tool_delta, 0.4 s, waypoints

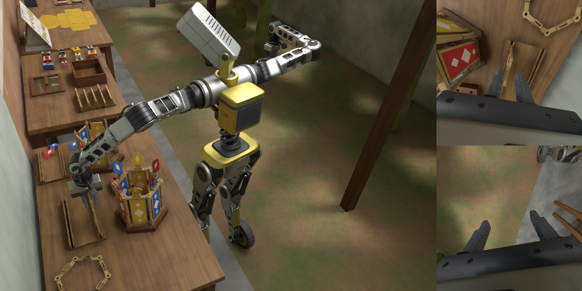R 346 870 1845, 0 100 0, -62 0 -79, 77. L -443 1040 889, 2 100 0, -90 2 -43, 24. Base. Camera 1233, 3 63 77, 100 -5 0

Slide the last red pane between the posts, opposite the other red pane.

R500500500 L501497537498500500500 B500500500
